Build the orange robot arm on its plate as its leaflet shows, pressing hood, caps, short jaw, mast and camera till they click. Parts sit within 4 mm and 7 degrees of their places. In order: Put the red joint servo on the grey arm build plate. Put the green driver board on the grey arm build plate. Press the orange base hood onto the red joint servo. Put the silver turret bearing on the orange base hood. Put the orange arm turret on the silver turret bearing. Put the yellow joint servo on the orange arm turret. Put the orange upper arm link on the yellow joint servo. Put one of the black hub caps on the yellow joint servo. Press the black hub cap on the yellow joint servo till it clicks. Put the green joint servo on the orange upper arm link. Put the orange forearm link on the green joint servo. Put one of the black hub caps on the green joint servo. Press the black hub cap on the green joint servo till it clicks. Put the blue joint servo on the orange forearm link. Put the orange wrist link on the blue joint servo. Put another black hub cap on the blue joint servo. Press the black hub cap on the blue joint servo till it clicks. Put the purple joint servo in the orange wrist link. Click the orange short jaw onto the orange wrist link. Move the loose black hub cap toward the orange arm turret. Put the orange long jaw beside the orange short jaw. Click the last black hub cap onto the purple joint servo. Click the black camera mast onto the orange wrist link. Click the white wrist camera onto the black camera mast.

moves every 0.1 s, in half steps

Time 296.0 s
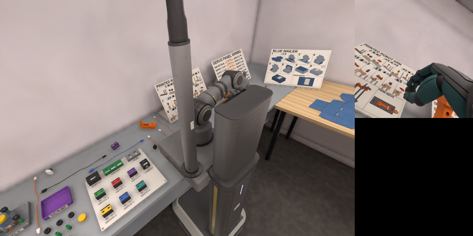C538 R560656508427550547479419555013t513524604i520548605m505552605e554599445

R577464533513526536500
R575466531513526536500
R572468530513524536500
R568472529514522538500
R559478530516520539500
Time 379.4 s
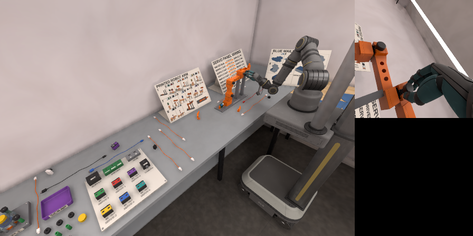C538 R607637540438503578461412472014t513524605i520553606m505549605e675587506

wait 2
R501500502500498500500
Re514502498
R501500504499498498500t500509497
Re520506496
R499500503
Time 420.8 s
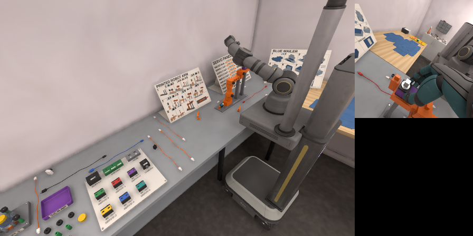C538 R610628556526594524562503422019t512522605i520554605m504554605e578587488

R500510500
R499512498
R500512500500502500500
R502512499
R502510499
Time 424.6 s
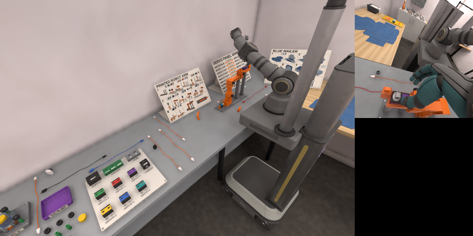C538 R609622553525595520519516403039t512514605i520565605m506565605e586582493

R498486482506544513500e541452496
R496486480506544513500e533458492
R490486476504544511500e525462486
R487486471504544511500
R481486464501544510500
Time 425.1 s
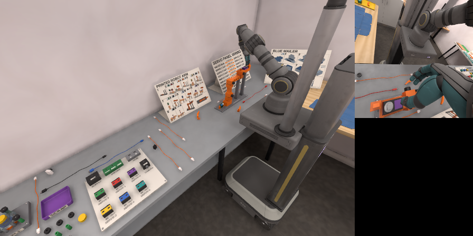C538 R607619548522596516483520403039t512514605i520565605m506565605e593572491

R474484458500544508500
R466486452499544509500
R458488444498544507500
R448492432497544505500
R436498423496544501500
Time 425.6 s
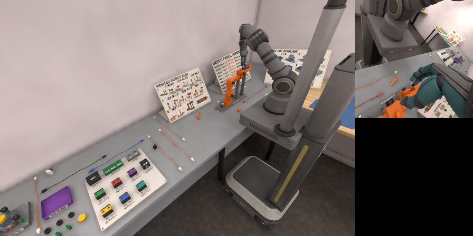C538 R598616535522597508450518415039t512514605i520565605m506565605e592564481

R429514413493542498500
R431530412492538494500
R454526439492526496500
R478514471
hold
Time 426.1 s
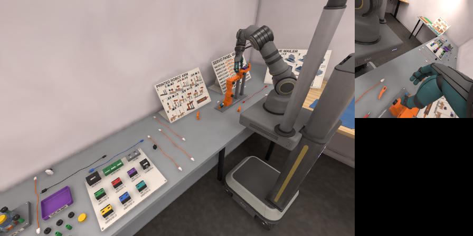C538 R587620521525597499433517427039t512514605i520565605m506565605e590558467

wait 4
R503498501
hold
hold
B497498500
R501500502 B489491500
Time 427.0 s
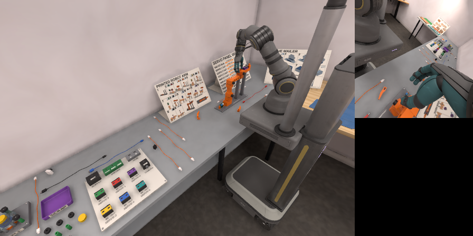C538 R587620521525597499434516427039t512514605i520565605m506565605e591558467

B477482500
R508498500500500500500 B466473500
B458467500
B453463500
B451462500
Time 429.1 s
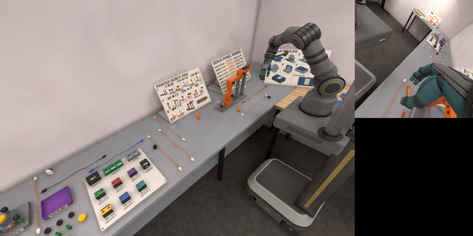C538 R626635509517598498418513445039t512514605i520565605m506565605e634559454

R464606505506540513500
R463596507506540513500
R461586510505542511500
R461574510505542509500
R461566510505542509500
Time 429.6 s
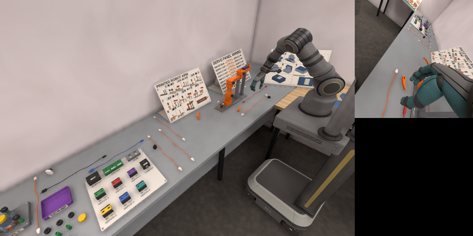C538 R617656511509600497404507474039t513514605i520565605m506565605e628564457

R457558509503542510500e477520501
R454552508503542510500
R451544503502542508500
R449538499502542506500
R447534491501542504500
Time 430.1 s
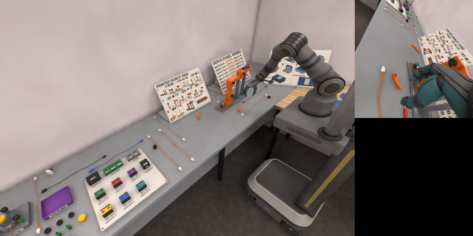C538 R608666512502600497400503504039t513514605i520565605m506565605e624567456

R446534487501542504500
R444534482501544502500
R443534478501544502500
R443536472500542500500e476512457
R447538470500538500500e474518458
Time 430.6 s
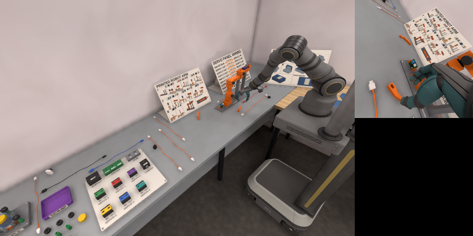C538 R594675507500600496408501540039t513514605i520565605m506565605e620569449

R459540477499532498500
R474536485499526498500
R489524493
R497510497500506500500
hold
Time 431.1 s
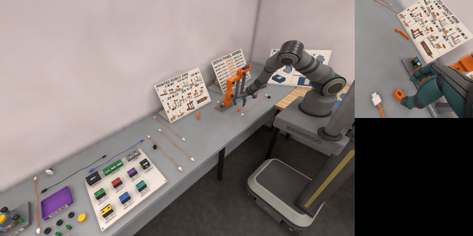C538 R589681504500600496415503553039t513514605i520565605m506565605e616572444

hold
hold
R501524504
R500548506500498500500
R499558504
R501548502e472546504
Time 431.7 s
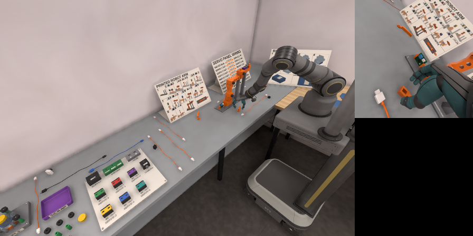C538 R589688505501600496415503552039t513514605i520565605m506565605e613578446

R502536499
R502528499
R500518500
hold
hold
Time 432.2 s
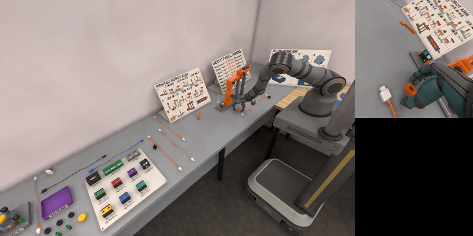C538 R589693505501600496415503552039t512514605i520565605m506565605e609584447

hold
Rt500506500i500495500m500495500
hold
Rt500506500i500495500m500495500
Rt500506499i500495500m500495500
Rt500506499i500495500m500495500
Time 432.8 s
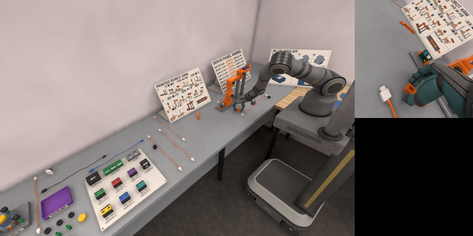C538 R589693505501600496415503552025t513521605i520558605m506559605e610584447

Rt500505500i500495500m500495500
Rt500504500i500495500m500495500
Rt500503500i500495500m500495500
Rt500504500i500495500m500495500
Rt500504500i500495500m500495500
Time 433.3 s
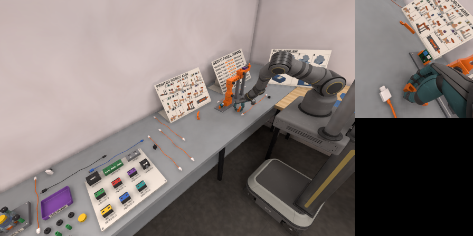C538 R589693505501600496415503552014t513525605i520552606m506552606e609584447

Rt500502499i500499499m500498499
Rt501510496i499496498m499496497
Rt502518493i499493497m499493496
Rt502521492i499491497m499491496
Rt502519493
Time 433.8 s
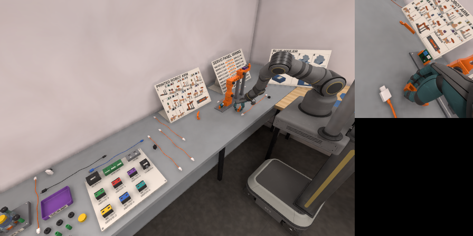C538 R589693505501600496415503552011t513527604i520551605m505551605e609584447

Ri498490497
hold
hold
R501486502
R503470503
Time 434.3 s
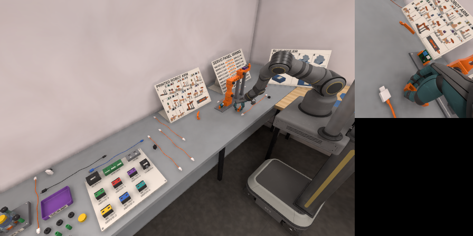C538 R589692505500600496415503552011t513527604i519551605m505551605e610583447

R515448508499502496500
R529432514498502494500
R548416527498504492500e554426504
R562406537496504493500e563424508
R571404545496506493500e568428508
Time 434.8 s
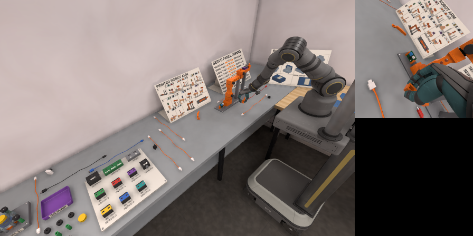C538 R597677509504600495416506554011t513527604i519551605m505551605e619569447

R574404548496506493500e569434508
R572406555498508494500t501518493e564446505
R567406561498508494500e555458502
R563404568499508496500e540472502
R560404572499510496500
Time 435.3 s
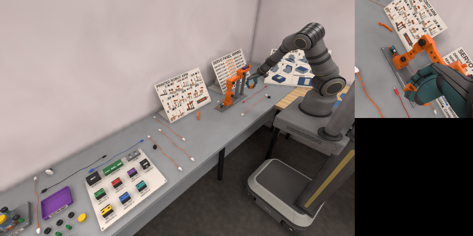C538 R612655521507599493419510558011t513527604i519551605m505551605e633558448

R555406577499512498500
R548410581501512497500
R541414586502514499500
R532418591503516501500
R519422595503518503500
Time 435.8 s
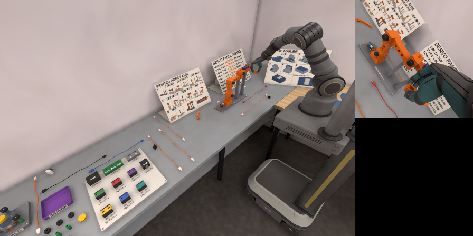C538 R623635539507599493426510566011t513527604i519551605m505551605e634558453

R505428599504520505500
R490440595504520507500
R479456586505520509500
R472474565505518509500
R474488546507516508500
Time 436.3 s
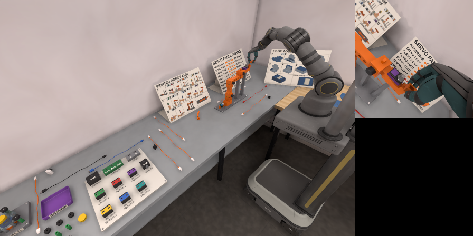C538 R620622560501600494437505578011t513527604i519551605m505551605e631565464

R482498524504512507500
R491500511503506503500
R499500503t500517494i499490496
hold
hold
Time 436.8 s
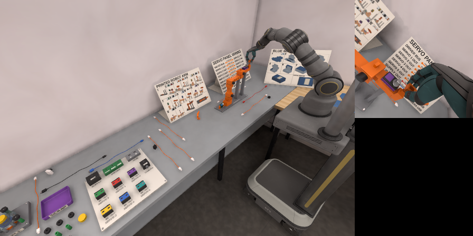C538 R619622562499600496440502580011t512527604i520550605m505551605e630566465

hold
hold
R500504500503502501500
R500508500505504503500t502518493
R500510500505506503500
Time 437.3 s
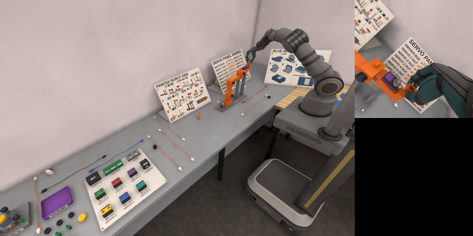C538 R619623562498600498441501581011t511527604i520550605m505551605e630566465

R500510500505504503500
R500508500503504501500
R500504500
R500502500
R503504501
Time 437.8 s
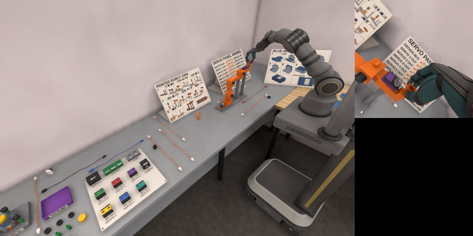C538 R619624562497600500443498582011t511527604i520550605m505551605e630566463

Rt503518494
R501506502
R500506500
R500506500
R500508500
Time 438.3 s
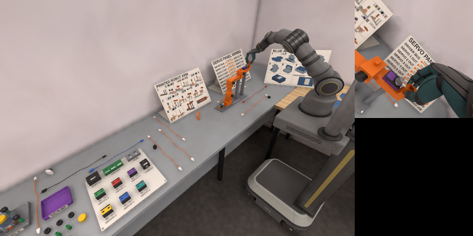C538 R619626562497600500443499582011t512527604i520550605m505551605e630566464

R500510500
R502512499
R502512499
R502510499
R502508499
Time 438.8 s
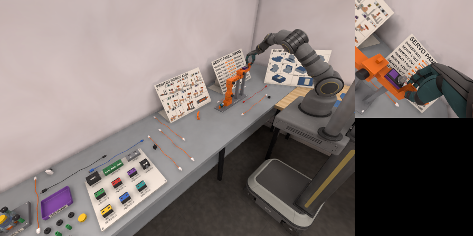C538 R619628562497600500443498582011t512527604i520550605m505551605e630566464

R501506502
R501506502
R498508501
R500508500t504519493
R500500500
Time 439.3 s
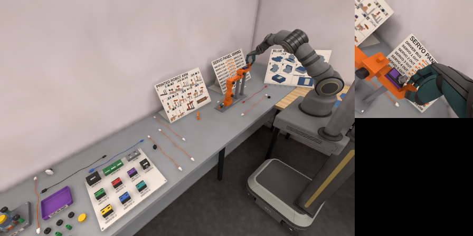C538 R619629562497600500443498582011t512527604i520550605m505551605e630566464

hold
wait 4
Rt503517494i498492497m500492496
R500500500t501508498i499496499m500496499
Rt500499500i501500500m500501500
Rt500499500i501501500
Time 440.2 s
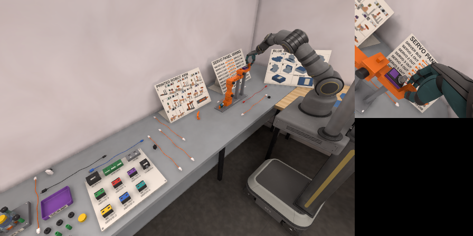C538 R619629562497600500443499582013t512525604i520551605m505552605e630566464

Rt500499500i500502500m500502500
Rt500498500i500502500m500502500
Rt500496500i500504500m500504500
Rt501494500i500506500m500506500
Ri500506500
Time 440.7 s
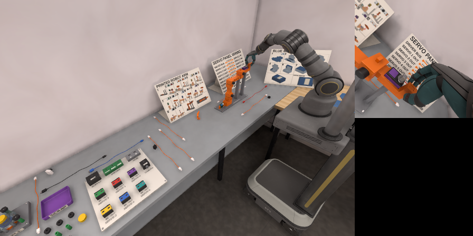C538 R619629562497600500443499582021t512522604i520555605m505556605e630566464

hold
hold
R501488502
R503472501
R503458501
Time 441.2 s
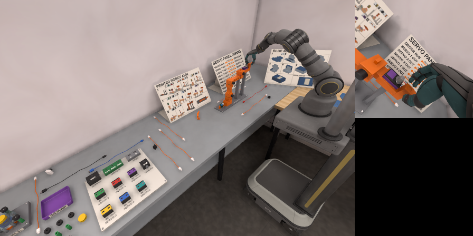C538 R619627562497600500443498582028t513519604i520559605m505559605e630566464

R502456499
R502466499
hold
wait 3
Rt500499501i499503501m500499499
Rt500491502i498511502m499489492
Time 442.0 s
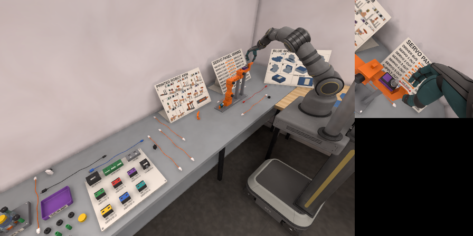C538 R619621562497600500443499582028t513519604i520560605m505559605e631565463

Rt500481501i496519501m499482479
Rt500476499i494523498m500479467
Rt500479497i495518497m502488467
Ri496512497m501496479
hold
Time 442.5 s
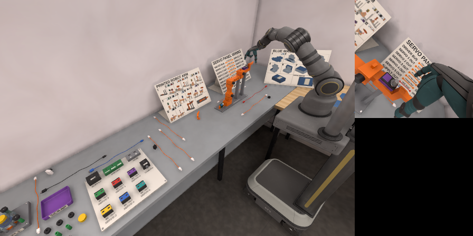C538 R619621562497600500443499582055t512494604i514586605m505536568e631565463

Rm500500497
Rm500500498
hold
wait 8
R535490500498508513500t500509502i500491502
R573482498496516526500t500515502i500485502
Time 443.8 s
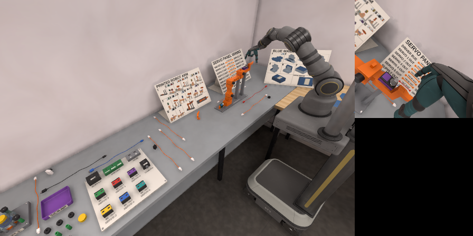C538 R622620562493600499445497584054t512494604i513585605m505537562e631564463

R611484495492524536500t500516501i500484501
R625494491492524536500t500512500i500488500
R624510487492526536500t500510500i500489500
R617524485492526536500i500495500
R603542483492526536500t500505500i500495500
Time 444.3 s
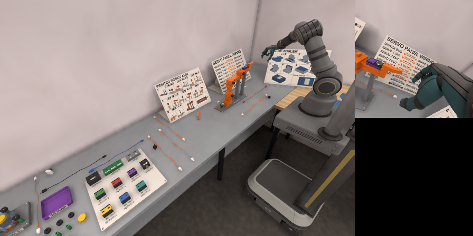C538 R648621559464593498465489593028t512511605i513567605m505537562e644558466

R592554480492526536500i500497500
R577566478492526536500t500503500i500497500
R566574475492526536500t500501500i500497500
R554584471492526536500t501508499i501491499m500500498
R546594467494528533500t500502500i500498500m500499500e517536553
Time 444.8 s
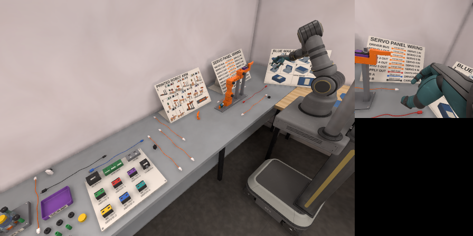C538 R662635554442581502486487598022t513515605i513562605m505537562e651561475

R537600465494528533500i500502500m500500501e516546560
R531606465494528533500t500498500m500500501e520556563
R522610464494528535500t500498500e526564565
R513614462494528535500e528572565
R507618460494528535500e532582563
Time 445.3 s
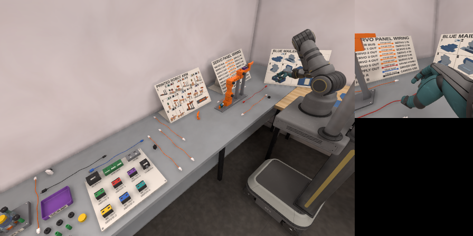C538 R668659546423563514511491599022t513515605i513563605m505537562e656574489

R501618462494528533500e533590559
R498610461495526531500e536592549
R496596461494526529500e533584538
R494574468498522526500
R492554480498518520500
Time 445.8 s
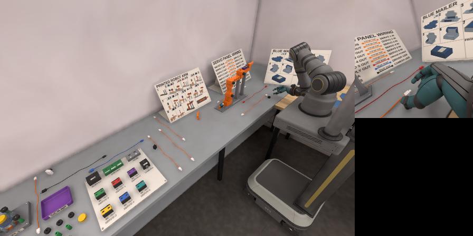C538 R668683537414542530533500594022t513515605i513564605m505537562e664593499

R493530492499510511500
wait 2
R500500500500500500500
hold
R504494499
R527468492
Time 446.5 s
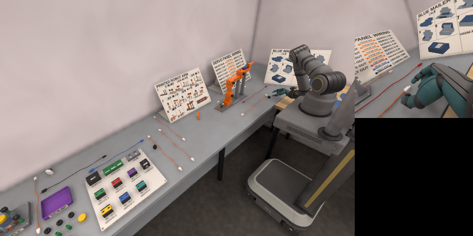C538 R667685536414539533536502593022t513515605i513564605m505537562e666597501

R553438483
R570416474
R569414472
R546440479
R522472491
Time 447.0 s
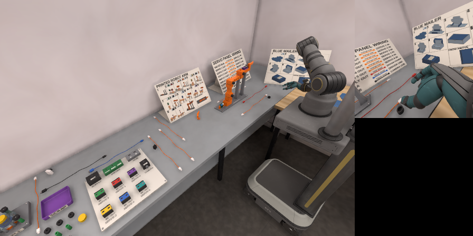C538 R680669531414539533536502593022t513515605i513564605m505537562e670586497

hold
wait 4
R498500501
hold
hold
R472534511e486526510
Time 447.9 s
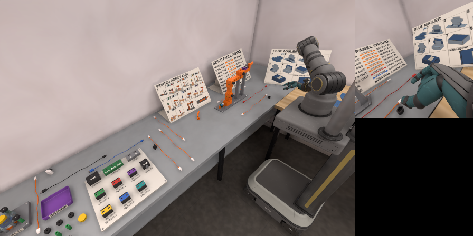C538 R680669531414539533536502593022t513515605i513564605m505537562e670585497

R444568522e479548519
R425594529498500501500e474566523
R425594529
R440582523
R455564516
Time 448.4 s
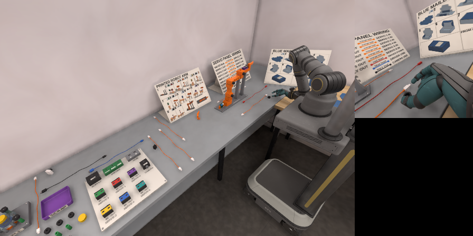C538 R666688537414539532536503593022t513515605i513564605m505537562e666598501

R472546511
R481534508
R489520505
hold
hold
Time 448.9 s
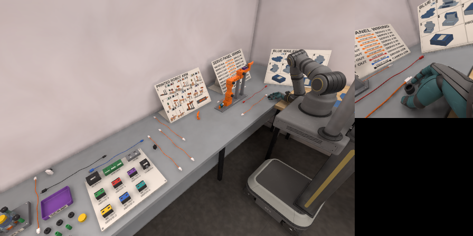C538 R662694539414539532536503593022t513515605i513564605m505537562e665604502

hold
R501500504t500504500i500497500
R500500506t500506500i500495500
hold
Rt500505500i500495500
Rt500504500i500495500
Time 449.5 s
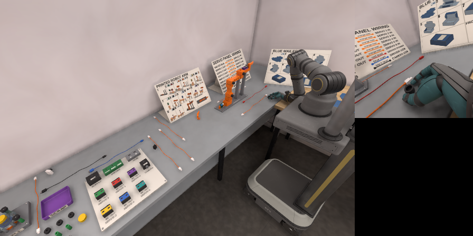C538 R662694539414539532536503593013t513521605i513558605m505537562e665604502

Rt500504500i500495500
Rt500504500i500495500
Rt500504500i500495500
Rt500503499i500496499
Rt500506498i501493498m500500497
Ri501494498
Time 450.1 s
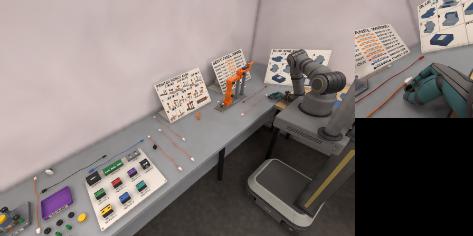C538 R662694539414539532536503593009t513524605i513554605m505537561e665604502

Rt500509498i501492498
Rm500500497
hold
Rt501508498m500500497
hold
Rm500500497
R500498500
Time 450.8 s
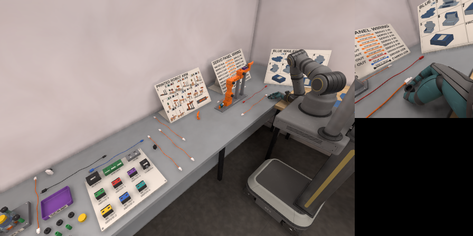C538 R662694539414539532536503593008t513524604i513554606m505537556e665604502

R500484500
R499470503501500497500
R495462506507496487500
R489466505514492477500
R485472507517490467500e464474490
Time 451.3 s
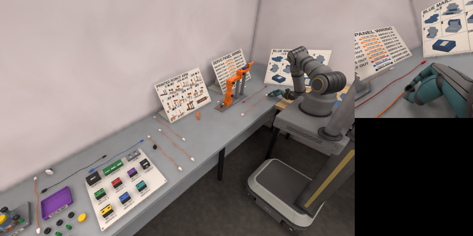C538 R662690540415542532535499594008t513524604i513554606m506537554e663598501

R480478508520492462500e455478489
R477484507519492461500
R474488504519494461500
R473490502517494459500
R474492498517496459500
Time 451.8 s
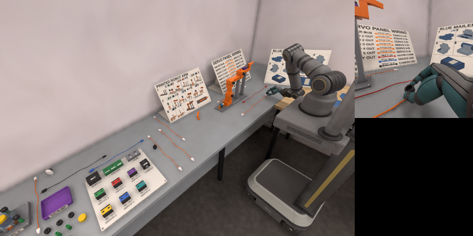C538 R657685541430562535524474594008t513524604i513554606m506537554e653593498

R474492496516498457500
R472492492514498458500
R472492490512498459500
R471492488512498459500
R472492484512500457500
